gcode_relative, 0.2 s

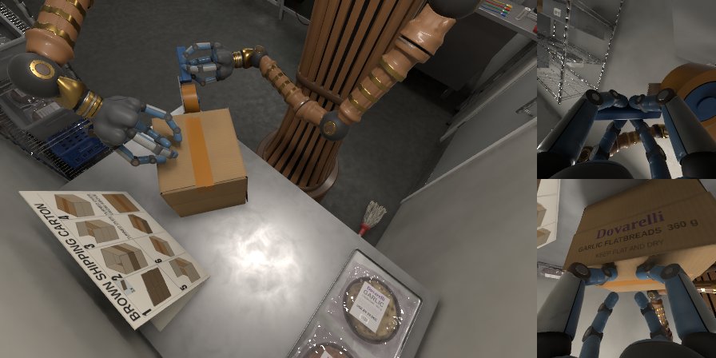R 724 -186 1122, -34 56 -75, -88 9 46, 51, tips 0 -35 178, 36 0 179, 0 36 179, -36 0 179. L 411 -428 1064, 79 -61 1, 25 31 -92, 19, tips 0 20 175, 16 6 174, -9 -19 175, -24 -4 176. Base. Camera 904 208 1700, -41 -18 -89, -56 82 9

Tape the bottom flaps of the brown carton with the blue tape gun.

T1 G91 G1 X0.0 Y0.0 Z0.0 A0.0 B0.0 C0.0 S59.2
T2 G91 G1 X4.3 Y5.5 Z5.7 A1.0 B-1.1 C0.4 S3.7
T2 M100 (thumb) -1.0 0.0 -0.9
